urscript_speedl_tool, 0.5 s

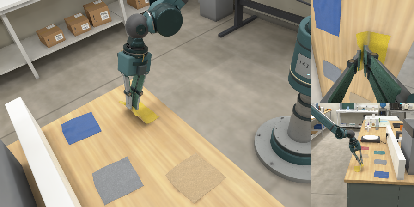R -207 719 813, -26 94 -22, 71 34 62, 8. Camera 1700, -10 67 74, 99 15 0

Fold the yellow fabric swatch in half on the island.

speedl(in_tool([-0.001, 0.090, -0.026, 0.56, -0.01, 0.00]), a=5)
rq_move(244)
